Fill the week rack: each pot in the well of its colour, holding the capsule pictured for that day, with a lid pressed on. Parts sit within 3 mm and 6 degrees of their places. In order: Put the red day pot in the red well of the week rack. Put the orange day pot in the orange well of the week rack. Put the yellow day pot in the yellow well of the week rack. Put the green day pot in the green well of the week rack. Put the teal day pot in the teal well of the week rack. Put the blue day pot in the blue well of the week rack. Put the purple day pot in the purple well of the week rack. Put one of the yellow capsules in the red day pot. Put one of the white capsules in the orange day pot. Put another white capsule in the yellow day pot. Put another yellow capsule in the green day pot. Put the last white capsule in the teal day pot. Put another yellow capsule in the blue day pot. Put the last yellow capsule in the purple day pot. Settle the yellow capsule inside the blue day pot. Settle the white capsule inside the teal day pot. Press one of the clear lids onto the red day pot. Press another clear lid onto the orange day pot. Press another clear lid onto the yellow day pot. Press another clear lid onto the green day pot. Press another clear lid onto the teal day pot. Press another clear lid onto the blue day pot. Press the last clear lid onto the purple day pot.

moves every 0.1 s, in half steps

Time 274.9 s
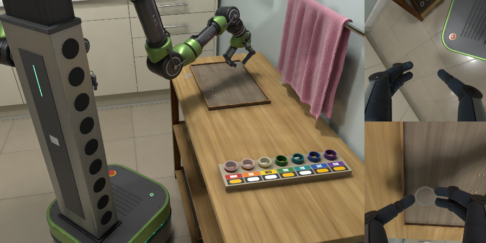C534 R552664603498600500406498465034t500473629i512524631m488525631e476630543 L380698614515594531458534416049t500534646i512467647m488467647e342614538

R512496338498532500500
R512496338498534500500t500501500
R512498338498536500500
R512496338498538500500
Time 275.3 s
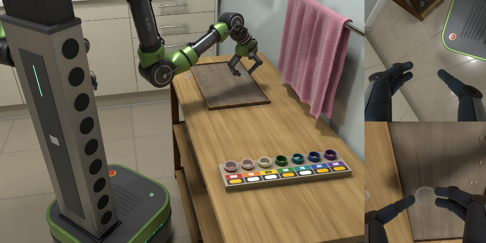C534 R554663581498600501402498480034t500473629i512524631m488525631e469633533 L380698614515594531458534416049t500534646i512467647m488467647e342614538

R512496338498540500500
R512498338498542500500
R514500338498542500500
R514500338498544500500
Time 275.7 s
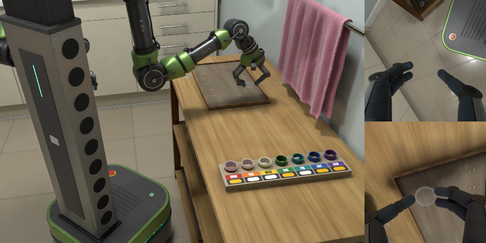C534 R557663554498600501400498504034t500474629i512524631m488525631e463633528 L380698614515594531458534416049t500534646i512467647m488467647e342614538

R514500338498544500500
R514498340498546500500
R512500340498546500500
R514500340498546500500
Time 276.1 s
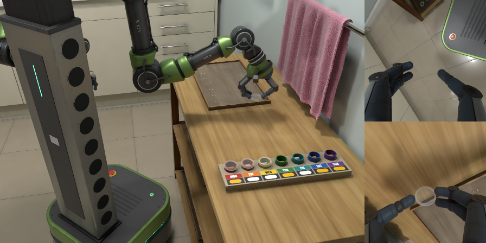C534 R559663529498600502404498527034t500474629i512524631m488525631e461634526 L380698614515594531458534416049t500534646i512467647m488467647e342614538

R514502340498544500500
R514502338498544500500
R514502338498542500500
R514500338498542500500
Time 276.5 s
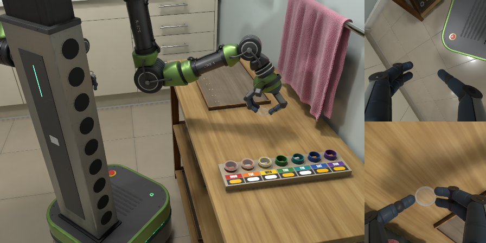C534 R561663505499600502412498548034t500474629i512524631m488525631e465633525 L380698614515594531458535416049t500534646i512467647m488467647e342614538

R514502338498540500500
R514500338498538500500
R514504340498538500500
R512506340498536502500
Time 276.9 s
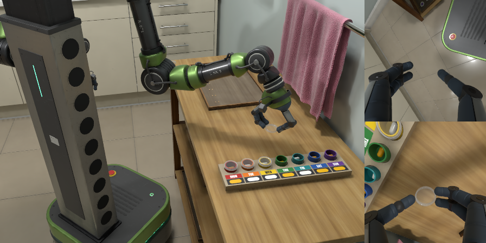C534 R563664481499600502424498565034t500474629i512524631m488525631e472632521 L380698614515594531458535416049t500534646i512467647m488467647e342614538

R513508348498532502500
R511510360498528500500
R511512384498522500500
R506510412498516500500
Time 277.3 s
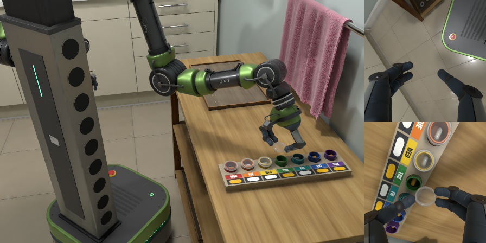C534 R565666460498600502434497575034t500474629i512524631m488525631e480630513 L380698613515594531458535416049t500534646i512467647m488467647e342614538

R505506442498510500500
R501502468498506500500
R500500486
hold
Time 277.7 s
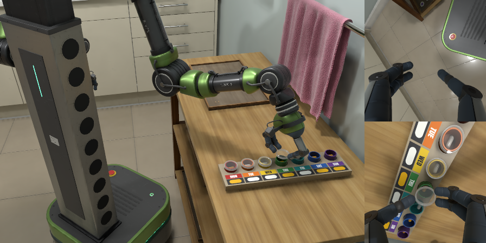C534 R566666454499600502437498578034t500474629i512524631m488525631e483629510 L380698613515594531458535416049t500534646i512467647m488467647e342614538

hold
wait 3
R497498504
hold
hold
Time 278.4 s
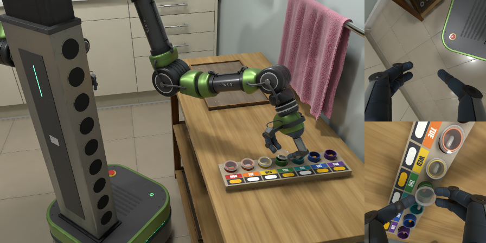C534 R566667454499600502437498578034t500474629i512524631m488525631e483629510 L380698613515594531458535416049t500534646i512467647m488467647e342614538

hold
R500498502
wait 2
R498506502496500497500
R496516501492500497500
R496520501
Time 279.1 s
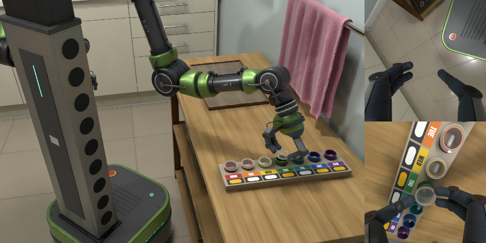C534 R566668454499600500437499578034t500474629i512524631m488525631e482629511 L380698613515594531458535416049t500534646i512467647m488467647e342614538

R498518502
R500514502
R500512502
R498510502
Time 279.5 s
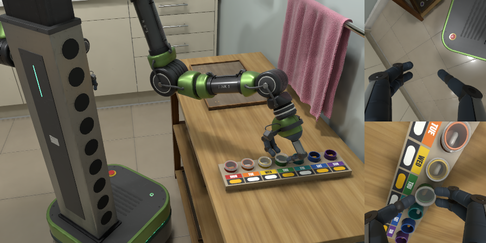C534 R565670454500600498437501578034t500474629i512524631m488525631e481630512 L380698613515594531458535416049t500534646i512467647m488467647e342614538

R498508500
R498504502
R498500502t500499500i500501500m500501500
R498496502t500497500i500503500m500503500
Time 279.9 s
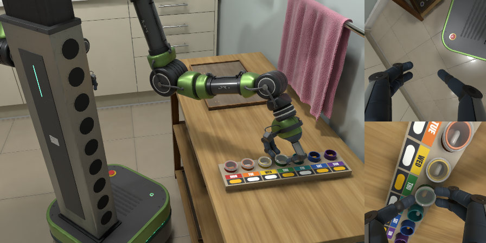C534 R565671454500600498437501578034t500474629i512524631m488525631e481630512 L380698613515594531458535416049t500534646i512467647m488467647e342614538

R498494502t500496500i500504500m500504500
R500484500t500496500i500504500m500504500
R500478500t500498500i500504500m500503500
R500478500
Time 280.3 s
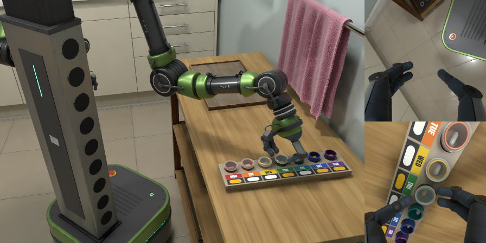C534 R565670454500600498437501578043t500469629i512529631m488529631e481630512 L380698613515594531458535416049t500534646i512467647m488467647e342614538

hold
hold
hold
hold
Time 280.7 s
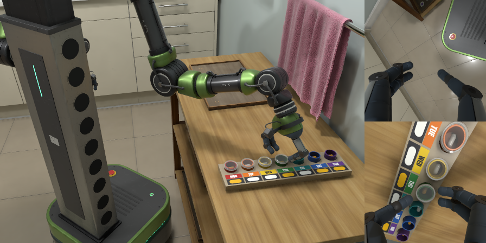C534 R566668454500600498437501578044t500469629i512530631m488530631e482630512 L380698613515594531458535416049t500534646i512467647m488467647e342614538

R500498500506500503500t500504500i500495500m500495500
R500500498513500506500t500505500
R500500498513500506500t500505500i500495500m500495500
R500502498t500505500i500495500m500495500
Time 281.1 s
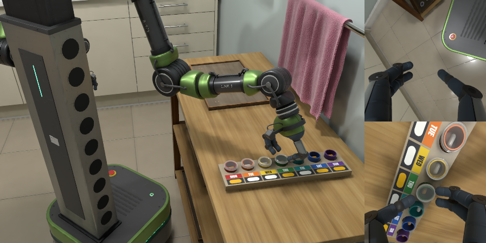C534 R566669454497600503437496578034t500474629i512525631m488525631e484629510 L380698613515594531458535416049t500534646i512467647m488467647e342614538

Rt500505500i500495500m500495500
R498504502t500505500i500495500m500495500
R498506502t500505500i500495500m500495500
R498508502t500505500i500495500m500495500
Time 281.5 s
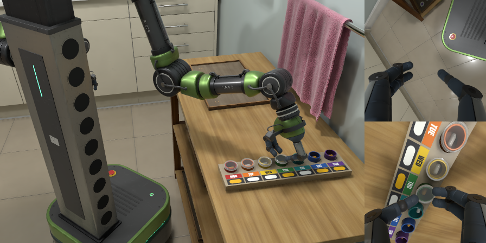C534 R566670454497600505437494578022t500480629i512519631m488519631e484628510 L380698613515594531458535416049t500534646i512467647m488467647e342614538

Rt500505500i500495500m500495500
R498506502t500500501i500495500m500495500
Rt500499500i500495500m500495500
R497504504i500495500m500495500
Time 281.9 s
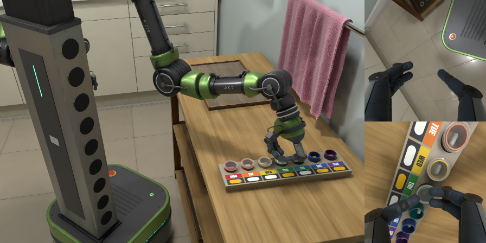C534 R566670454497600504437495578015t500481629i512514631m488513631e484628510 L380698613515594531458535416049t500534646i512467647m488467647e342614538

R497500504t500501500i500500499m500499500
R497494504t500504499i500499499m500499499
R498490502t500503499i500502499m500502499
R497486504t500500499i500504501m500505500
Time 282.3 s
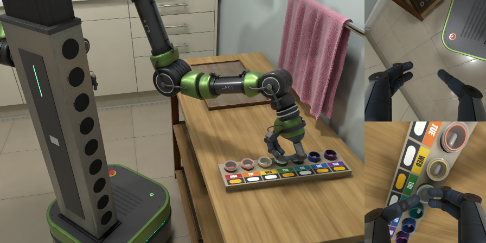C534 R566670454497600504437495578014t500482629i512513630m488512630e484628510 L380698613515594531458535416049t500534646i512467647m488467647e342614538

R497486504t500490501i500515501m500515501
R498486502t500486501i500516501m500517501
Rm500513500
R500494500t500495500
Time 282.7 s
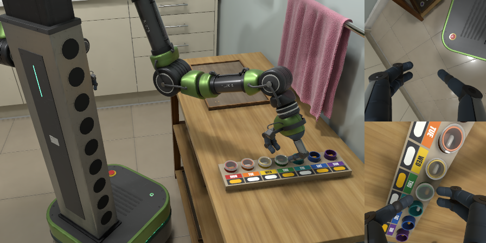C534 R565668454497600504437495578042t500469630i512529631m488529631e484628510 L380698614515594531458535416049t500534646i512467647m488467647e342614538

hold
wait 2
R497494504t500497500i500503500m500502500
R493490505498500500500t500496502i500504502m500504502
R489486506496500497500t500492508i500508508m500507508
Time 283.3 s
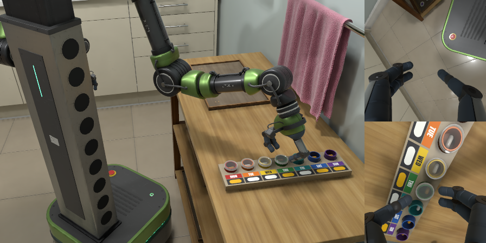C534 R565667454497600504437495578048t500467630i512532631m488532631e484628510 L380698613515594531458535416049t500534646i512467647m488467647e342614538

R483484507494500497500t500496505i500504505m500504505
R478484509495500495500t500494511i500506511m500506511
R474488508495500495500t500496505i500503505m500504505
R475492506495500495500t500492508i500506507m500506507
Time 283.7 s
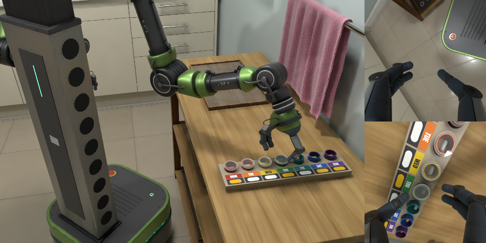C534 R563665455498600502437497578062t500460640i512540641m488539641e481630512 L380698613515594531458535416049t500534646i512467647m488467647e342614538

R475500504i500506504m500506504
R481512503m500505504
R489522502
R495524503
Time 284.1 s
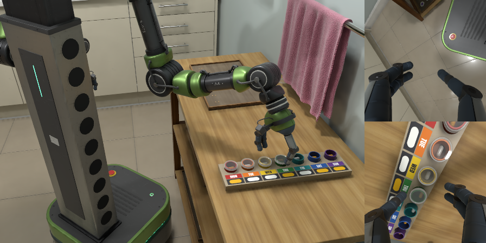C534 R560666456500600500437500578076t500453645i512546646m488546647e478631513 L380698613515594531458535416049t500534646i512467647m488467647e342614538

R498518502
R499508506
R496502510
R496498510
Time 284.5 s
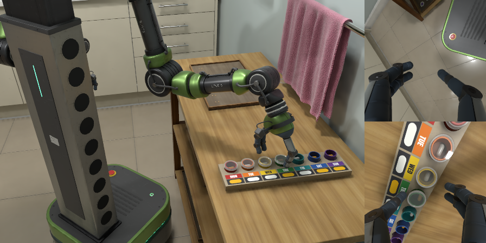C534 R560669456500600500437500578076t500453645i512546646m488546647e477631514 L380698613515594531458535416049t500534646i512467647m488467647e342614538

R496494510
R497492508
R497492508
hold
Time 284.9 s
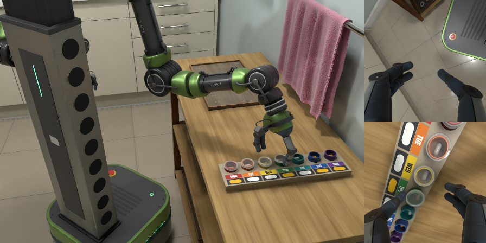C534 R560668457500600500437500578076t500453646i512546646m488546647e476631515 L380698613515594531458535416049t500534646i512467647m488467647e342614538

R498494500
R504482476
R507468459
R509464479
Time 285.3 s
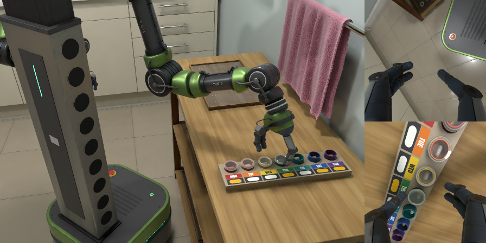C534 R560666455500600500437500578076t500453646i512546646m488546647e478631513 L380698614515594531458535416049t500534646i512467647m488467647e342614538

R509470520
R509482558
R508490574
R504496561
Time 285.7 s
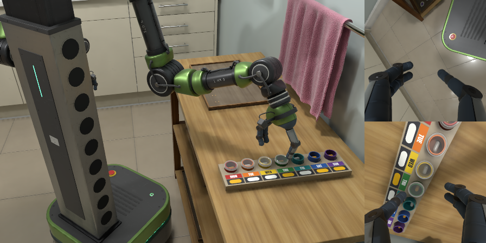C534 R562662460500600500437500578076t500453646i512546646m488546647e478631514 L380698613515594531458535416049t500534646i512467647m488467647e342614538

hold
hold
hold
hold
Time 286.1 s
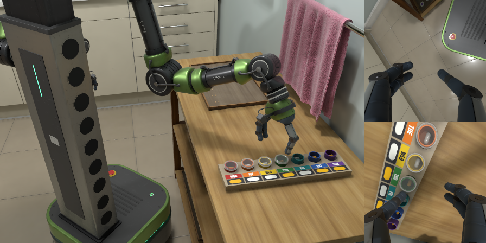C534 R562663464500600500437500578076t500453646i512546646m488546647e477631516 L380698614515594531458535416049t500534646i512467647m488467647e342614538

R501498516500502498500t500504497i500495497m500496498
R503498533500504498500t500512487i500488487m500488488
R506498560501506496500t500513485i500487485m500488486
R508498584501508494500t500508492i500495495m500494494
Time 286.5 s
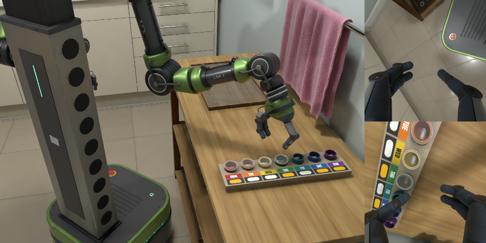C534 R562663468501600500438501579053t500464635i512534636m488535637e476631517 L380698613515594531458535416049t500534646i512467647m488467647e342614538

R510498611503510492500t500504499i500498500m500498499
R513500634503510492500t500502497i500498497m500498496
R515500646503510492500t500503498i500497498m500498498
R518500653506510491500t500508496i500494497m500494498
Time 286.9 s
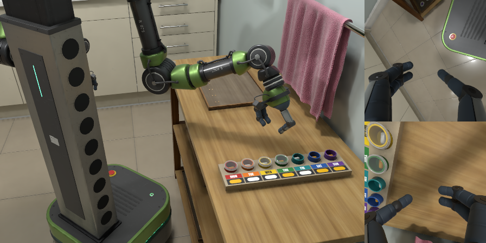C534 R565663486505600501442502582046t500468631i512531633m488532633e472632522 L380698614515594531458535416049t500534646i512467647m488467647e341614538

R517500655506510491500t500499499i500500498m500499498
R515500654506510491500t500498499m500500497
R515500654506510491500
R517498655506510491500
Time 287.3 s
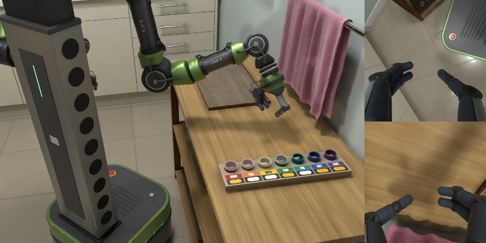C534 R567663509510599503447503585045t500469630i512531631m488530631e470633525 L380698614515594531458535416049t500534646i512467647m488467647e341614538

R519500655506510491500
R521500657508510491500
R521502657508510491500
R521502655508512491500
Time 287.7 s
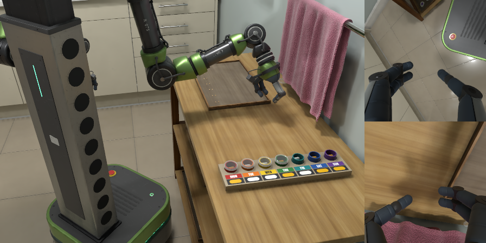C534 R570663530514599504451503587046t500468630i512531631m488531631e473632529 L380698614515594531458534416049t500534646i512467647m488467647e341614538

R523502656508512491500
R527502654508514491500
R534504653508516491500
R540506652509518493500
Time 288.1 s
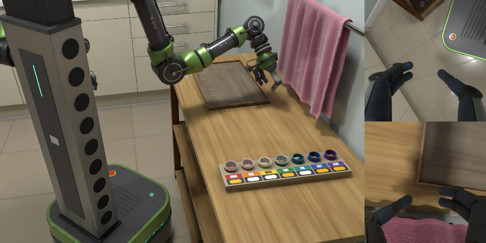C534 R575664557520598506459502591046t500468630i512531631m488531631e480630535 L380698614515594531458534416049t500534646i512467647m488467647e341614538

R551512646509522493500
R562518640511524494500
R576524628511530494500
R589528614513532494500
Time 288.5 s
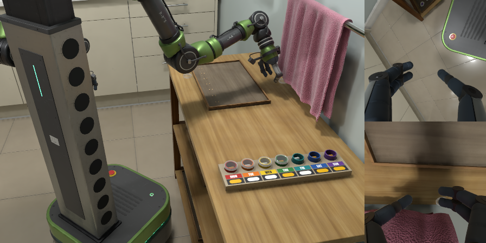C534 R584666578524597508470499595046t500468630i512531631m488531631e492625547 L380698614515594531458534416049t500534646i512467647m488467647e342614538

R592528596513534494500
R586526579513532494500
R572520558511526496500
R552514541509520495500
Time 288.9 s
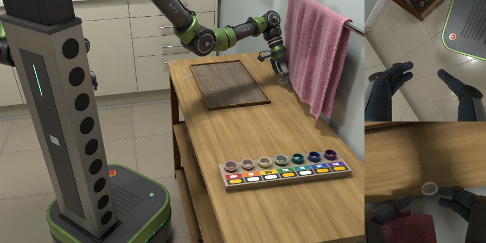C534 R598671592528595510487494599046t500468630i512531631m488531631e507613557 L380698614515594531458534416049t500534646i512467647m488467647e342614538

R531508523
R514502510
hold
hold
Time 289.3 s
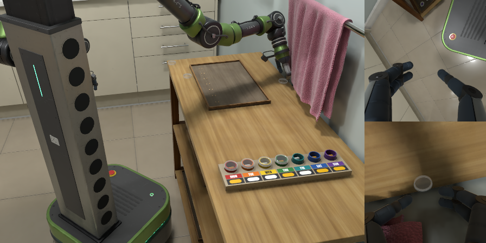C534 R602672595530595510492492599046t500468630i512531631m488531631e512609560 L380698614515594531458534416049t500534646i512467647m488467647e342614538

hold
hold
hold
hold
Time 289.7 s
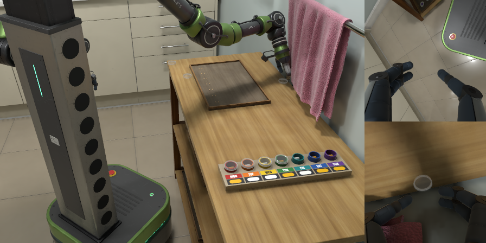C534 R602672595530595511492492599046t500468630i512531631m488531631e512608560 L380698614515594531458534416049t500534646i512467647m488467647e342614538

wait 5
R498500498
R498512498
R498526498
R498534498
